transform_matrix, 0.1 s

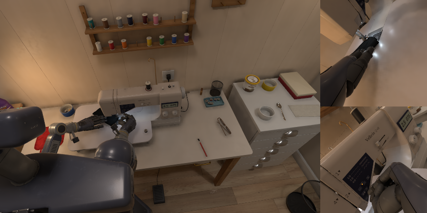R 489 -178 912, 90 36 -24, 37 -93 -1, 0, tips 21 44 80, 17 47 124, 6 43 74, -10 40 66, -22 38 60. L 477 36 797, 13 -10 -99, -60 79 -16, 29, tips 56 -104 74, 27 -143 97, 4 -153 102, -18 -145 98, -40 -123 85. Base. Camera -173 -343 1749, 64 -5 -77, -12 -99 -4
right matrix: 0.225 0.370 0.902 0.489 0.083 -0.929 0.360 -0.178 0.971 -0.007 -0.240 0.912; gripper: 0.000; thumb: 0.021 0.044 0.080; index: 0.017 0.047 0.124; middle: 0.006 0.043 0.074; ring: -0.010 0.040 0.066; little: -0.022 0.038 0.060
left matrix: -0.791 -0.597 0.135 0.477 -0.610 0.786 -0.099 0.036 -0.047 -0.161 -0.986 0.797; gripper: 0.029; thumb: 0.056 -0.104 0.074; index: 0.027 -0.143 0.097; middle: 0.004 -0.153 0.102; ring: -0.018 -0.145 0.098; little: -0.040 -0.123 0.085
base: 0.000 0.000 0.000

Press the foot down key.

right matrix: 0.225 0.370 0.901 0.489 0.083 -0.929 0.360 -0.178 0.971 -0.006 -0.240 0.912; thumb: 0.022 0.044 0.080; index: 0.017 0.048 0.124; ring: -0.010 0.040 0.067; little: -0.022 0.039 0.059
left matrix: -0.772 -0.622 0.130 0.471 -0.633 0.770 -0.081 0.034 -0.049 -0.145 -0.988 0.795; gripper: 0.027; index: 0.027 -0.144 0.097; middle: 0.005 -0.149 0.106; little: -0.040 -0.122 0.085
